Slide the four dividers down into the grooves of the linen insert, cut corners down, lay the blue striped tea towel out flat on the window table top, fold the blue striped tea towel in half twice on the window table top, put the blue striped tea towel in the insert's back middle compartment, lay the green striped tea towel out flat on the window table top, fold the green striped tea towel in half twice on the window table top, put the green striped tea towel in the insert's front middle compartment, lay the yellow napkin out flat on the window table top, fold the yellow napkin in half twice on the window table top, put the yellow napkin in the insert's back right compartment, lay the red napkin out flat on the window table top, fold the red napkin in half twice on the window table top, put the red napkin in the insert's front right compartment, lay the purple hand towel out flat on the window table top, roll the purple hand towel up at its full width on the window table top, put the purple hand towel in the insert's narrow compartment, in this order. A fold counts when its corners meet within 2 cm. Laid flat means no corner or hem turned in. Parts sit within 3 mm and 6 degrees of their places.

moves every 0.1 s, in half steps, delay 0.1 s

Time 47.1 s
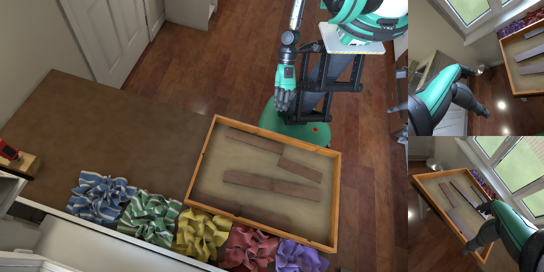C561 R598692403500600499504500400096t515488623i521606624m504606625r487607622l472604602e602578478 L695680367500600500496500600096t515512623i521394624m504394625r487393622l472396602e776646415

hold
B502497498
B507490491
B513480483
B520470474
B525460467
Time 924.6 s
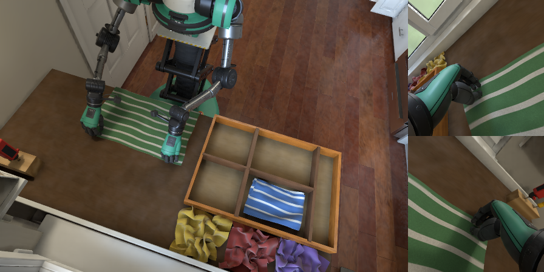C561 R406755394499600500468500405007t515535624i521557625m504558625r487559622l473561609e406720501 L485755365500600501532500595008t515465624i521442625m504442625r488441622l472439610e548722451

R494504486 L497504489i500499500
R493504481t501500500 L496504484i500497501
R492504477i500502501m500501501 L495504480
R493504475i500503501 L495504480
R492504477 L495504480i501497501m500499501
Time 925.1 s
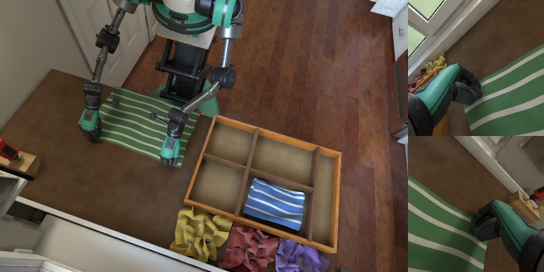C561 R404755389499600500468500405007t515535624i521557625m504557625r487559622l473561609e407718496 L484755361500600501532499595007t515465624i521444625m504442625r488441622l472439610e545720449

R492504477m500502501 L493504479i501496501
R493504475 L493504479
R491504474i500504501 L495504480i500496501
R490504476 L495504480
R490504476m500503501 L496504478i500496501
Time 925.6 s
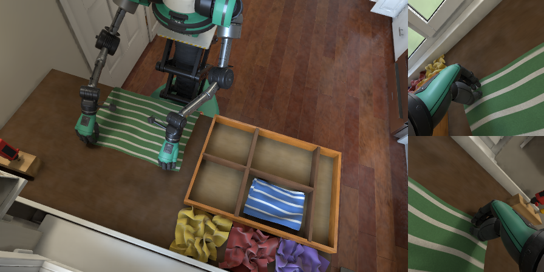C561 R402755384499600500468500405008t515535624i521558625m504558625r487559622l473561609e409715492 L482755357500600501532499595008t515465624i521442625m504442625r488441622l472439610e543718446

R491504474 L496504478m500498501
R492504477 L495504480
R493504481 L496504484
R494504486 L498504487
R495504488 L499504489
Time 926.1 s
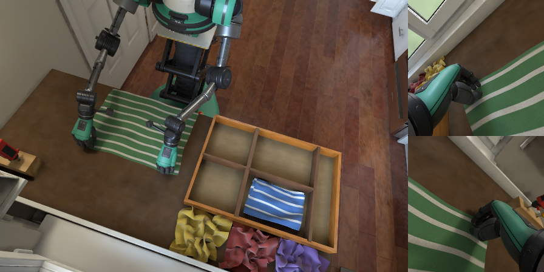C561 R401755379499600500468500405008t515535624i521558625m504559625r487559622l473561609e410712487 L481755352499600501532499595008t515465624i521441625m504442625r488441622l472439610e539714444

R496504491 L500504492
hold
hold
hold
R498496499m500501500 L501496498
R498486501 L501486498i500498501e509494492
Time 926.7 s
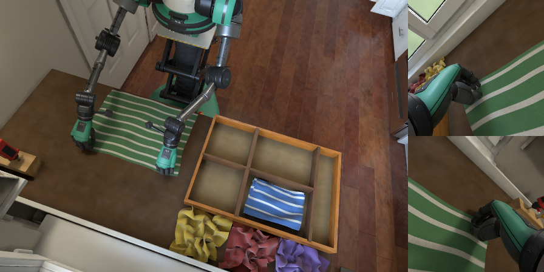C561 R400755377499600500468500405009t515535624i521559625m504559625r487559622l473561609e411711485 L481755351499600501532500595008t515465624i521441625m504442625r488441622l472439610e539713443

R498472501 L502472499e518488488
R501460504i500499500m500499500 L505462505498500499500i500502499m500500499e526488489
R501456519496500501500i500498499 L510458517496500501500i500503499m500501499e534502499
R501462534493500502500i500498499 L515462529493500502500
R500468544493500502500 L519466536491498504500
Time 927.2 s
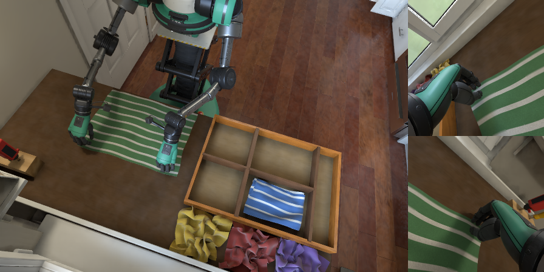C561 R400747380499600498468498405009t515535624i521559625m504559625r487559622l473561609e409711487 L482747353499600498532502595009t515465624i521441625m504441625r488441622l472439610e544712441

R501470546491498502500 L522466540491500504500
R501472548491498502500 L524472540491500502500
R501474546491500504500 L525474538491500502500
R501472546491500504500 L525474538491500502500
R501472546491500502500 L525472536491500502500
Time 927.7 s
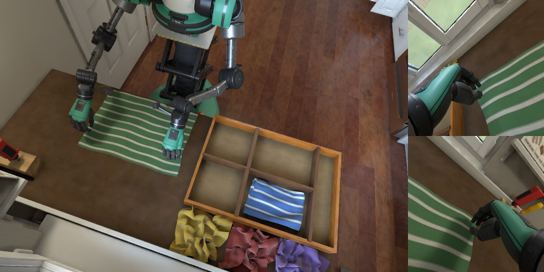C561 R400740391496599490469489406008t515535624i521559625m504559625r487559622l473561609e403717500 L488739363497599489531511594008t515465624i521442625m504441625r488441622l472439610e555719447

R501474542494500500500 L520476533493500502500
R500480535496500501500 L517480528495500503500
R499486525496500501500 L513486520496500501500
R500490515498500501500 L509490513498500501500
L504496507
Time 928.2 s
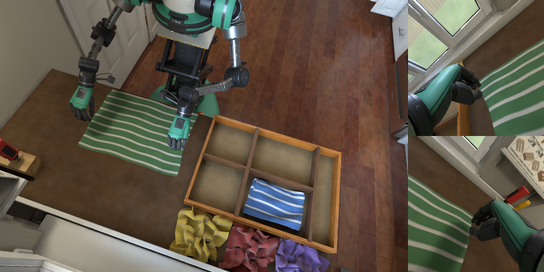C561 R400734400495599484469483407008t515535624i521559625m504559625r487559622l473561609e399719510 L492734370495598483531518593008t515465624i521442625m504441625r488441622l472439610e562722452

L501498502500500500500
hold
hold
hold
hold
R499500502
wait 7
R504502509 L504502509
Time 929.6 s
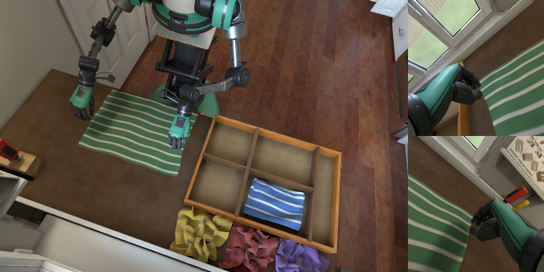C561 R400734400494599484469483406008t515535624i521559625m504559625r487559622l473561609e399719511 L493733370495598483531518593008t515465624i521442625m504441625r488441622l472439610e563722453

R509504521502500499500 L509506521502500499500
R514508533 L511508534504500499500
R519510543505500497500 L511510543506500500500
R523514552507500498500 L512514553507500498500
R525516559509500498500 L514518560507500496500
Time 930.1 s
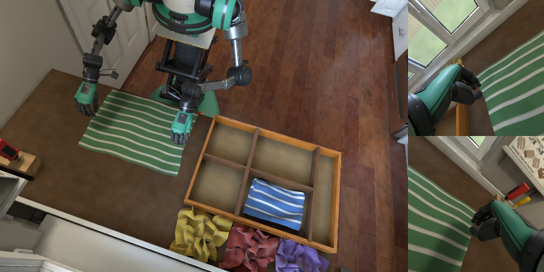C561 R403736408496599486469486406008t515535624i521559625m504559625r487559622l473561609e398720516 L495735378496599486531515594008t515465624i521442625m504441625r488441622l472439610e566724456

R524518563509498498500 L515518565509500496500
R521518564509500496500 L516516567509500498500e531506530
R522516562507500496500 L514516566509500498500
R524516561507500496500e491496547 L514518566509500496500
R524518561509500498500 L514520566509500496500
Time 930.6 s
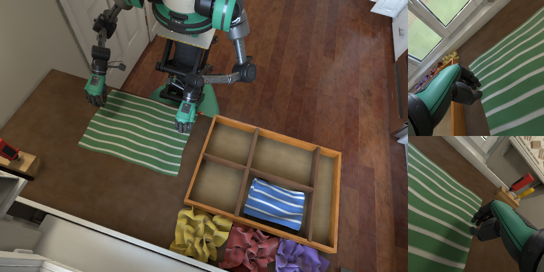C561 R410741424498600493469492405008t515535624i521559625m504559625r487559622l473561609e397722528 L499740395498600493531508595008t515465624i521442625m504441625r488441622l472439610e573726464

R521520558509500498500 L515522565509500496500
R521528552507500498500 L515530558509502498500
R520538545507500498500 L513540549507502498500
R514544533 L509546534504500499500
R505544518502498499500 L505542520
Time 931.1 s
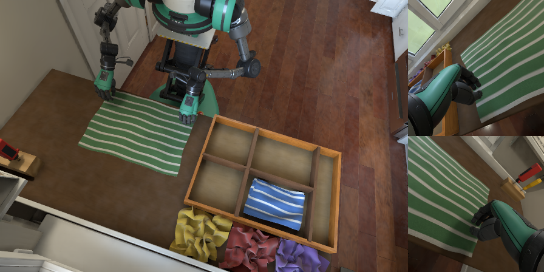C561 R415748438499600499468499405008t515535624i521559625m504559625r487559622l473561609e397721540 L502748410500600499532501595008t515465624i521442625m504441625r488441622l472439610e580728474

R502536509 L504534509502500499500
R501524504502500499500 L503524505
R501512502 L501514502
hold
hold
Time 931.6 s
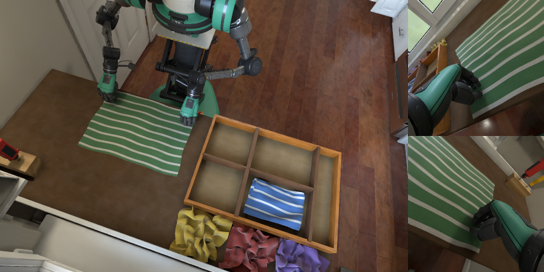C561 R416755440500600500469500405008t515535624i521559625m504559625r487559622l473561609e398721544 L503755412500600500532500595008t515465624i521442625m504441625r488441622l472439610e582728478

hold
R500500500
R500502500 L500502500
R500504500
hold
R500504500
L502504501i499499500
R501504504t499500500 L501504502
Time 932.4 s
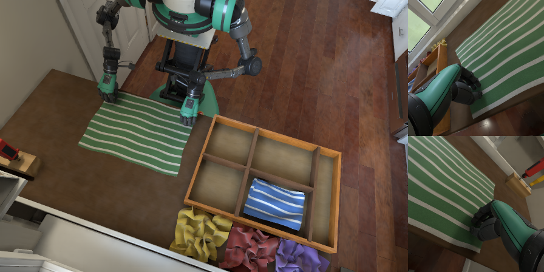C561 R416756440500600500469500405008t515535624i521559625m504558625r487559622l473561609e398721544 L503755412500600500532500595008t515465624i521442625m504441625r488441622l472439610e582728478

R504504509 L504502507
R506504516 L506502514
R508504523t500499501i500499501 L507504519
R509502527 L509504521i501500500
R508504529 L508502523
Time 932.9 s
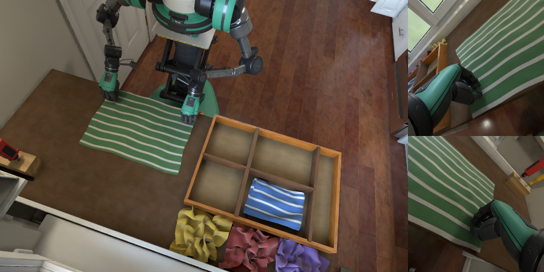C561 R417755444500600500469500405008t515535625i521559626m504559625r487559622l473561609e398720548 L504755415500600500532500595008t515465624i520441625m504441625r488441622l472439610e584728480

R508504529 L508502523
R508504529 L509502521
R507504525i500500499 L509504519i500501500
R505504520 L508502517
R504504514t500499500i500500499
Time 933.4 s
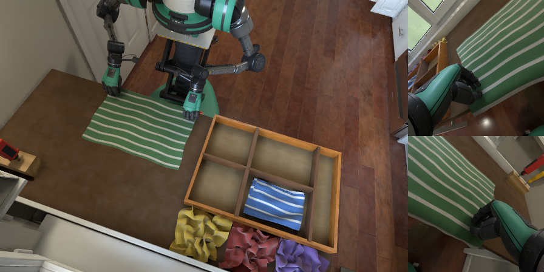C561 R419755450500600500469500405007t515536625i521558625m504559625r487559622l473561609e398718553 L506755420500600500532500595008t515465624i521441625m504441625r488441622l472439610e587727483

hold
Li500501501
Rt500497500
hold
Ri500500501 L501504502i500499500
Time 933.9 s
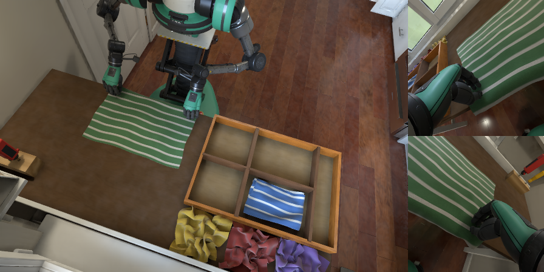C561 R419756451500600500469500405007t515536624i521558625m504558625r487559622l473561609e398718555 L507755421500600500532500595008t515465624i521443626m504441625r488441622l472439610e588727484

Rt500497501
Rt500499500i500501500r500497500l500498500
Rt501506499i500498499m500498500r500494500l500494500 Li500500499
R500502500m500498499 L500504500
hold
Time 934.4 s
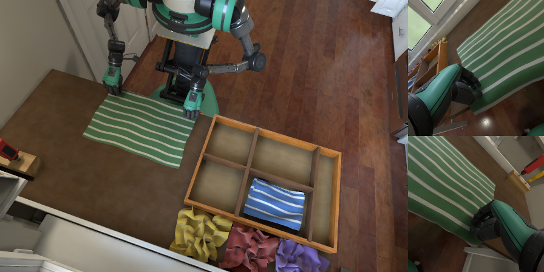C561 R419756451500600500469500405005t515537624i521557625m504557625r487555622l472557609e398718555 L507755421500600500532500595008t515465624i521442625m504441625r488441622l472439610e588727484

Rt500501500m500499500r500498499
Li499500500
Rt499499500i500501500l500499500
Rr500499500
Rt500498500 Li500499501
Lm500500501
Rt500498501
hold
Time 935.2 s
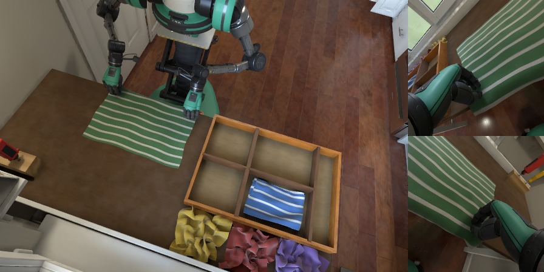C561 R419756451500600500469500405003t515538623i521557624m504556625r487552621l472554609e398718555 L507755421500600500532500595008t515465624i520442625m504442625r488441622l472439610e588727484

Li501499500
hold
Li501498500
Lm500499500
hold
hold
Li500499501
hold
Li499499501
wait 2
Li500499500
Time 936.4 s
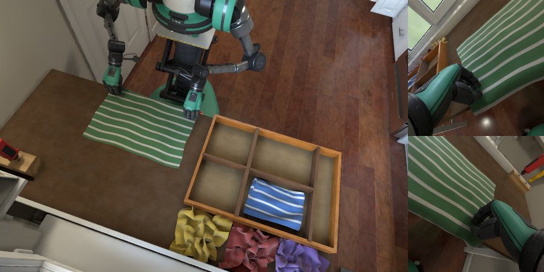C561 R419756451500600500469500405003t515538624i521557625m504556625r487552621l472554609e398718555 L507755421500600500532500595008t515465624i521442625m504441625r488441622l472439610e588727484

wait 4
Lm500501500
R500498500498500501500 L500500500500500500500
R499488502493500502500 L502490501495500503500
R499478504491500504500 L504480501491500504500
R499472504488500505500t500498500i500501501m500502500r500507500l500506500 L503472503486500504500
R499476504488500505500 L501476502489500503500m500499500
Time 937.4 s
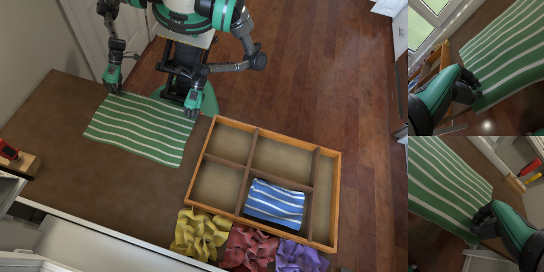C561 R419753451498600496469495405004t515537624i521557625m504556625r487552621l472554609e398717557 L507752421498600496532504595008t515465624i521441626m504442625r488441622l472439610e589726485

R499486502l500506500 L502486501i500501500
hold
Rl500501500
R500500500
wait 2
R499498502496500501500t500496500i500504500m500504500r500504500l500504500 L499498502493500502500t500504500i500496500m500496500r500496500l500496500
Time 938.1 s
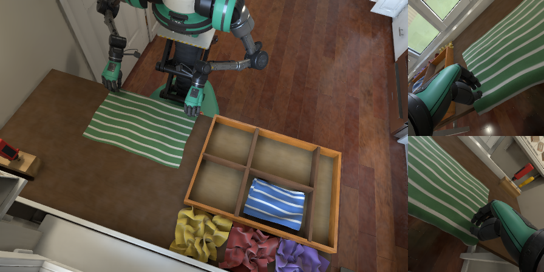C561 R419750452497600491469491405007t515536624i521558626m504558625r487559621l472561609e398716559 L507750421497600492532508594008t515465624i521442626m504441625r488441622l472439610e590725486

R499496502489498503500t500490500i500510500m500510500r500509500l500508500 L501496502488502505500t500509500i500490500m500491500r500491500l501492500
R497494503482496505500t500485500i500515500m500513500r500512500l500510500 L505496505483504508500t500514500i500486500m500487500r500488500l500491500
R496494505476496506500t500483500i500517500m500514500r500515500l500514500 L507496506478506510500t500517500i500483500m500487500r500486500l500485500
R498494506471494506500t500483500i500517500m500515501r500517500l500517500 L507494506472506511500t500517500i500483500m500485500r500483500l500481500
R500494508469494508500i500511500m500513500l501512500 L507492506470506512500t500512500m500488500r500488500
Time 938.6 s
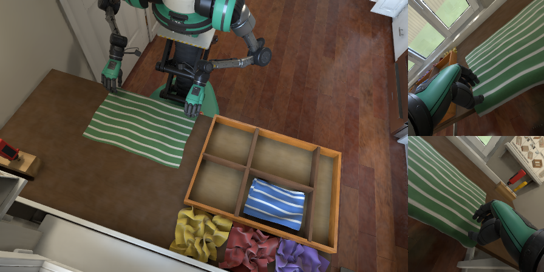C561 R418749452494597477472476407042t515518624i521576626m504574625r487575621l472576610e401712568 L508749421491597479534523591042t515482625i521424626m504426625r488425622l472424610e597721494

R498494508467494507500r500507500 L507492506469506514500m500492500r500493500
R498494506467492507500m500503500l500503500 L506494508467508515500
R498494506467492507500 L506494508467508515500
R496494505466494509500 L506494508467506514500e504484568
R496496507464494509500 L507494506469506514500e487492575
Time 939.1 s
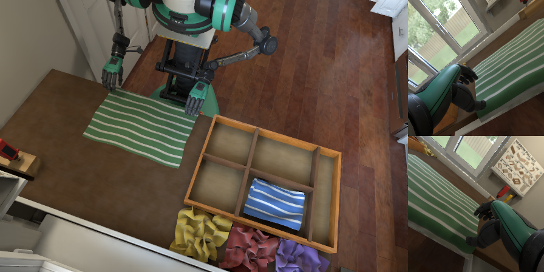C561 R418747452490587452480451415060t515510624i521584626m504585625r487585622l472587610e411710580 L509746422478587455535550580060t515491624i521416626m504416625r488416622l473413610e602716506

R498496506467492507500 L507496506469506514500e468502591
R500498506474494505500 L505498504474506511500e451510592
R498498506480496505500 L505500504479504509500e444512582
R498500506482496503500 L504494501481502509500e440510572
R498500506482496503500 L505502504486502506500e446506558
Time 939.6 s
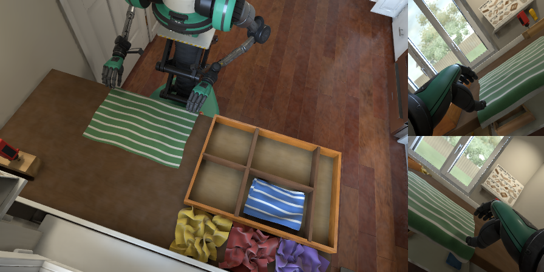C561 R417745453488571431488430430060t515509624i521584626m504584625r487585622l472587610e432714586 L510744423467570437532571563060t515491624i521416626m504416625r488415622l473413610e594716526

R499500512481496503500 L509512511486504504500e518486495
R500504521476496504500 L513512518481504509500e584466430
R501506527472494503500 L516506525475508516500
R500508535470492504500 L521506529472508517500
R499512541468492503500 L525508536470508518500
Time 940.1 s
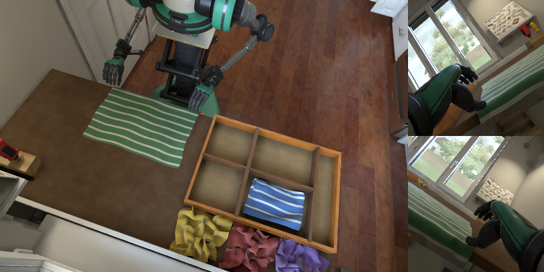C561 R417745457490556418493417444060t515509624i521584626m504584625r487585622l472587610e449716585 L512746426460557428528583549060t515491624i521416626m504416625r488415622l473413610e602711522

R500516546466492503500e526508489 L526510539470508518500
R499524541466492503500e499512487 L524520534470506517500
R498540530470496502500e482522482 L517538521475504516500
R498550516477498502500e473526478 L507548510480502513500e477540471
R498550506484498499500e467526478 L503550503487502509500e477538462
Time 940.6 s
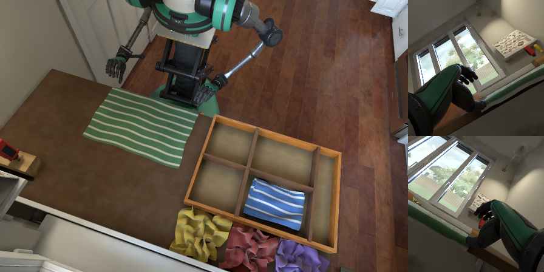C561 R417750467493530405498405470060t515509624i521584626m504584625r487585622l472587610e454718582 L518749435448530420517595525060t515491624i521416626m504416625r488415622l473413610e607709511

R498538499489498501500e468518481 L502540499492500506500e481528465
R500530500494500500500e475512487 L500532500495500505500e484520477
R499520502e481508493 L500520500e490514485
R500510500
R500502500500500500500 L500502500500500500500
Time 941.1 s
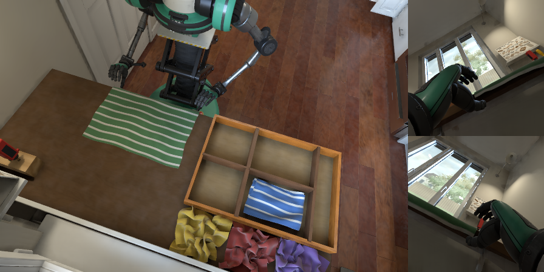C561 R417759468494520402499402480060t515509624i521584626m504584625r487585622l472587610e448723578 L518759435446520418511598517060t515491624i521416626m504416625r488415622l473413610e602716504

hold
R500500500
hold
R501502496e490500499 L499500498
R502504494500498500500e484502499 L498498493
R501506490e480504496 L494498490
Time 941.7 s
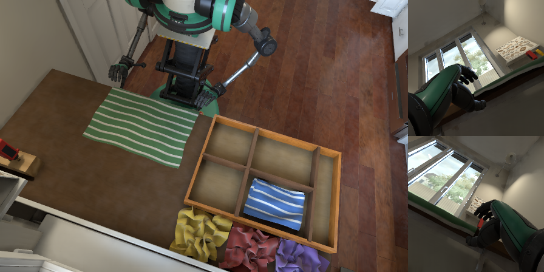C561 R417759467494520402499402480060t515509624i521584626m504584625r487585622l472587610e446723577 L518759435446520418511598517060t515491624i521416626m504416625r488415622l473413610e602717504

R499508487e481506493 L493498488
R499506483e482506491 L494498486
R497504482e482506491 L494500486
R497502481e480506490 L494500486
R496500478e482506491 L494498484501498498500
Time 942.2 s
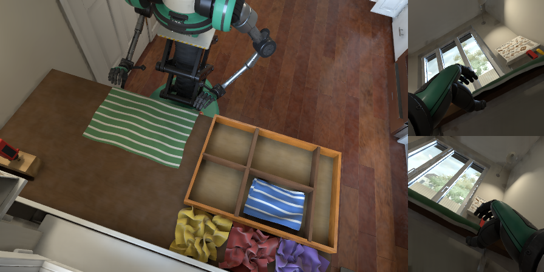C561 R417761464495520402499402480060t515509624i521584626m504584625r487585622l472587610e442725576 L517759432446520418511598516060t515491624i521416626m504416625r488415622l473413610e601718503

R495500480e489506488 L494498484
R497496482e494506492 L494496486
R499488489e498500499 L494490490
R501482498e502496507 L497488495
R501478504 L499482498
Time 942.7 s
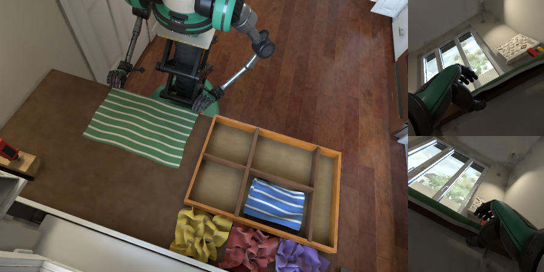C561 R416760459495520402499402480060t515509624i521584626m504584625r487585622l472587610e439726574 L515758428447521418512598517060t515491624i521416626m504416625r488415622l473413610e600719502

R502480507 L500484500
R502480507 L500482500
R501480504 L500482500
R501478504 L501482502
R501480504 L501482502
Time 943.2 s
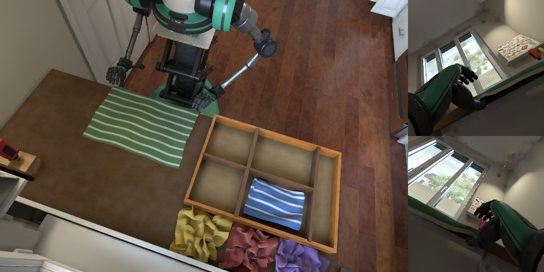C561 R416755460494521402499402480060t515509624i521584626m504584625r487585622l472587610e440723577 L515754428447521418512598517060t515491624i521416626m504416625r488415622l473413610e602716501

R501484502 L501484502
R502486501 L499488502
R501490502 L500492500
R499492502
L500498500
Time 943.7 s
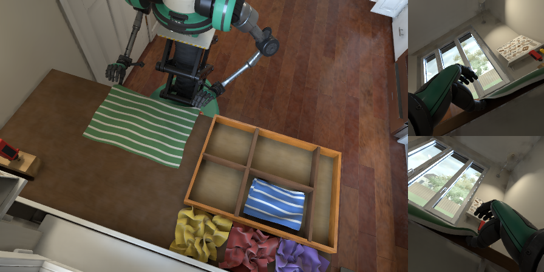C561 R417751461494521402499402480060t515509624i521584626m504584625r487585622l472587610e440722579 L515750428447521418512598517060t515491624i521416626m504416625r488415622l473413610e604715502

hold
hold
hold
R501504502t500503500i500499500m500498500r500498500l500499500 L500504500t500497500i500501500m500502500r500502500
R501506502t500506500i500496500m500495500r500495500l500496500 L502506501t500493500i500504500m500505500r500505500l500504500
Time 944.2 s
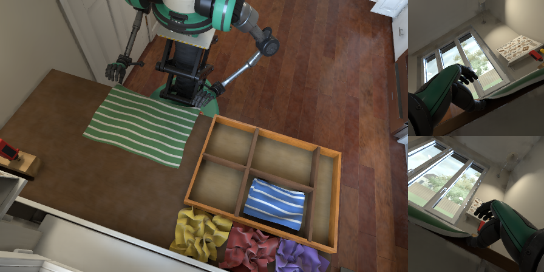C561 R416750461494520402499402480060t515510624i521584626m504584625r487585622l472587610e440722579 L515750428447521418512598517060t515491624i521416626m504416625r488415622l473413610e604714502

R501506502m500495500r500495500 L502508501t500494500m500505500
R499506502t500505500i500495500m500495500r500495500l500497500 L502508501t500495500i500505500m500505500r500505500
R499508502t500504500i500495500m500495500r500495500l500497500 L500508500t500496500i500505500m500505500r500505500l500503499
R500508500t500504500i500495500m500495500r500495500l500497500 L500506500i500505500m500505500r500505500
R500508500t500503500i500494500m500495500r500495500l500497500 L500506500t500496500i500506500m500505500r500505500l500504500
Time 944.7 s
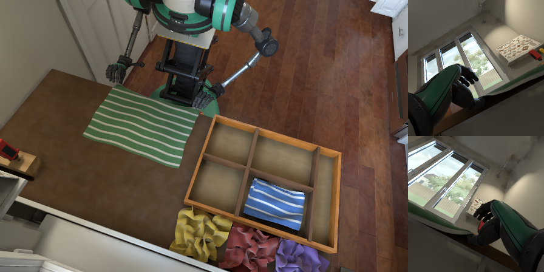C561 R417752462494520402499402480045t515517624i521577626m504576625r487577622l472581610e441722579 L515752429447521418512598517044t515483625i521423626m504424625r488423622l473419609e603715501

R499506502t500503500i500494500m500495500r500495500l500497500 L501508502t500496500i500506500m500505500r500506500l500506500
R499506502t500504500i500494500m500495500r500495500l500497500 L502508501t500496500i500506500m500505500r500506500l500506500
R499506502i500494500m500495500r500495500l500497500 L500506500t500496500i500506500m500505500r500506500l500505500
R499506502t500504500i500494500m500495500r500495500l500497500 L500506500500502500500t500496500i500506500m500505500r500506500l500505500
R499506502t499504500i500494500m500495500r500495500l500496500 L499508502t500495500i500506500m500505500r500506500l500505500
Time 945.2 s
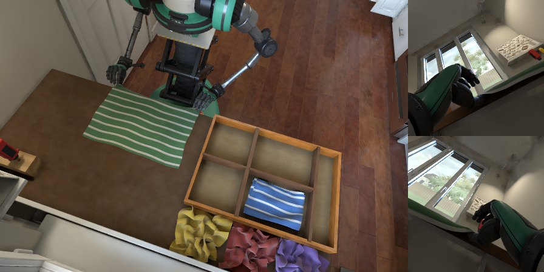C561 R416754462494520402499402480031t516522624i521568626m504568625r487569622l472576610e440722578 L516754429447521418512598517030t515477625i521432626m504432625r488432622l473427609e602716501

R499508502t499504500i500494500m500495500r500495500 L501508502t500495500i500506500m500505500r500506500l500505500
R502508501t500504500i500494500m500495500r500495500l500496500 L501506502t500495500i500506500m500505500r500506500l500505500
R500506500t500504500i500494500m500494500r500495500l500495500 L502506501t500495500i500506500m500505500r500506500l500505500
R500506500t500504500i500493500m500494500r500495500l500495500 L501506498t499495500i500507500m500505500r500506500l500505500
Rt500505500i500493500m500494500r500495500l500494500 L501504498t499495500i500507500m500505500r500506499l500505500
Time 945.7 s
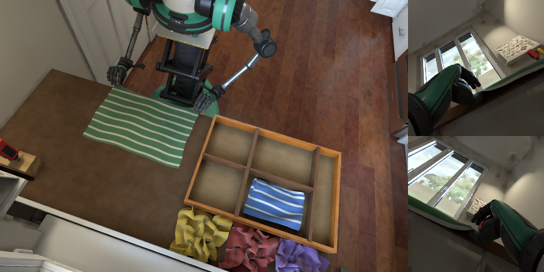C561 R417756462494520402499402480016t515528624i521558626m504560626r487561622l472570610e440723578 L516756429446520418512598517014t516469625i521442626m504440626r488442622l472435609e602717501

Rt500505500i500493499m500494499r500495500l501494500 Lt500494500i500507500m500505500r500506499l500505500
Rt500505500i500493499m500494500r500495500l501494500 Lt500494500i500507499m500506500r500506500l500505500
Rt500505500i500494499m500495500r500495500l500494500 Lt500494500i500506499m500506500l500505500
Rt500505500m500495500r500495500l500494500 L500500500t500494500m500506500r500504500l500505500
Rt500505500m500495500r500494500l500494500 Lt500492499m500506499l500505500
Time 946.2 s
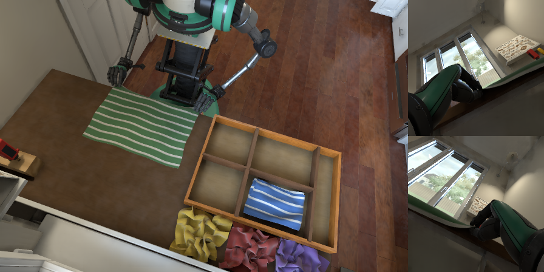C561 R417757462494520402499402480000t515535625i521549625m504551626r487553622l472560610e440723577 L516757429446520418512598517000t515464625i521450626m504448626r488451622l472443609e601717501

Rt500507500r500495500l500494499 Lt500491497i500505498m500503498l500507500
Rt500508499l500494499 Lt501483495i499509497m500505497
Rt501510497i499495498m500497498l500494500 Lt501482493i499510496m501506496
Rt502521492i499489495m501494496 Lt501482494
Rt504531486i498484493m501491495 Lt501481493i498511496
